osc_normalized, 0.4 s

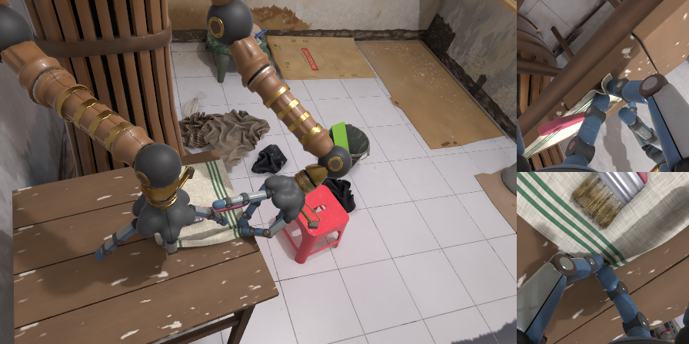R 520 21 749, 0 0 -100, 100 0 0, 0, tips 0 -13 180, 141 0 160, 0 2 170, -148 0 155. L 527 219 734, 1 -77 -64, 100 0 1, 3, tips 0 21 179, 146 0 157, -1 -2 180, -146 0 157. Camera 934 -37 1540, -53 34 -77, 38 91 15

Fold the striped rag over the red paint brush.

[-0.002, 0.001, 0.009, 0.000, 0.000, 0.000, 1.00, 0.000, 0.000, 0.000, 0.000, 0.000, 0.000, 0.000, -0.004, -0.007, 0.000, 0.000, 0.000, 0.000, 0.000, 0.000, 0.000, 0.000, 0.000, 1.00, 0.000, -0.046, -0.001, 0.000, 0.000, 0.000, 0.002, -0.014, 0.007, 0.000, 0.000, 0.000]
